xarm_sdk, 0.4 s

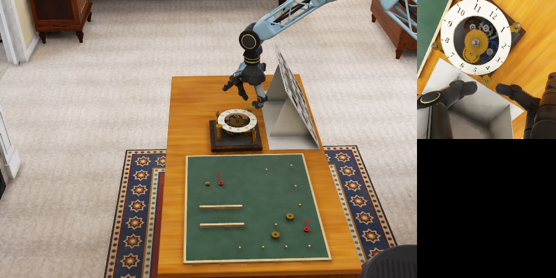R 798 -258 120, 0 0 -100, 73 -69 -1, 35, tips 0 -30 158, 30 124 157, 0 28 160, -30 125 157. Camera 600 1388 1205, 17 -78 -61, -98 -21 -1
arm.set_servo_cartesian([798.0, -258.2, 119.8, -179.7, 0.0, 46.6])
arm.set_gripper_position(194)
arm.move_thumb(0.0, -30.1, 158.0)
arm.move_index(30.3, 124.4, 157.3)
arm.move_middle(0.0, 28.0, 159.6)
arm.move_ring(-30.3, 125.0, 156.7)

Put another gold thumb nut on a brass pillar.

arm.set_servo_cartesian([791.7, -220.6, 147.1, -180.0, -0.2, 46.1])
arm.set_gripper_position(193)
arm.move_thumb(0.0, -29.7, 157.4)
arm.move_index(30.3, 124.5, 157.6)
arm.move_middle(0.0, 28.5, 159.5)
arm.move_ring(-30.3, 124.9, 156.8)
